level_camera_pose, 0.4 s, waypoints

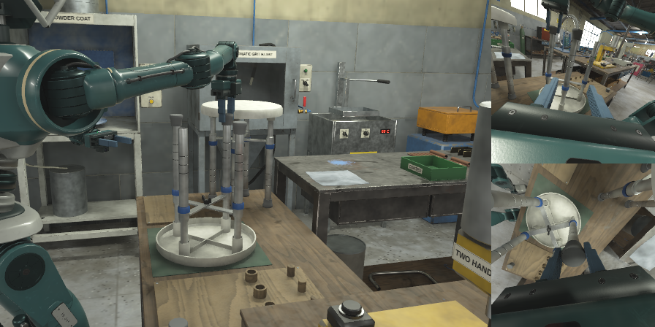R -57 210 1414, 0 100 0, 50 -1 87, 40. L -421 314 1482, 87 0 -50, -50 0 -87, 56. Base. Camera 607, 1 25 97, 100 -2 0
R486553604500600500550499587040 L395579621587500450450500413056 B500500500

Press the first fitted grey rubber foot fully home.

R486555604500600500550500587030
